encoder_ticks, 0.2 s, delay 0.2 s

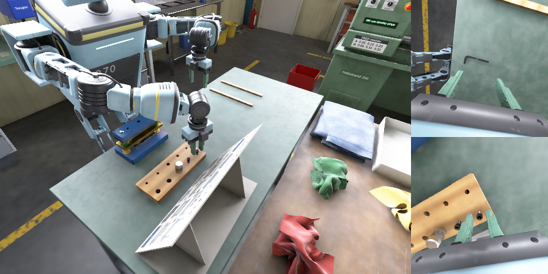R joints 107 2 -101 53 -86 79 -118, 594 -19 48, 0 0 -100, 20 98 0, 28. L joints 107 60 -81 130 93 -96 -18, 373 252 152, 0 0 -100, 100 5 0, 70. Torso joints 457. Base. Camera 975 -494 660, -44 60 -67, 78 62 4
3270,2071,898,2650,1074,2949,711,28,3270,2736,1121,3523,3103,961,1843,70,457,0,0,2048

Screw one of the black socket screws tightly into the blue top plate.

3270,2072,898,2650,1074,2949,711,0,3270,2736,1121,3523,3103,961,1843,70,457,0,0,2048
